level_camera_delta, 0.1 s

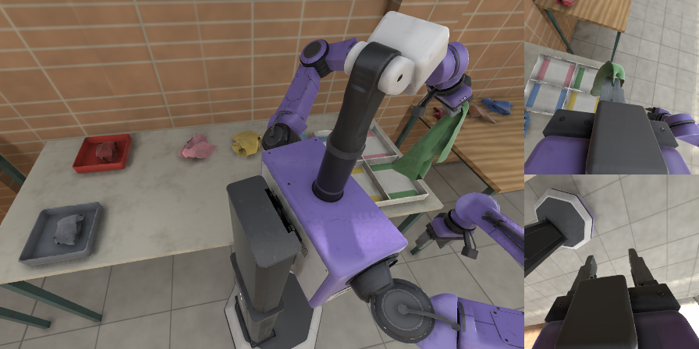R 562 714 335, -1 100 0, 100 1 3, 60. L 559 390 591, 68 71 20, 28 0 -96, 3. Base. Camera 1667, 2 76 65, 100 -3 0

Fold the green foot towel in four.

R499500500500500500500 L499500500500500500497 B500500517
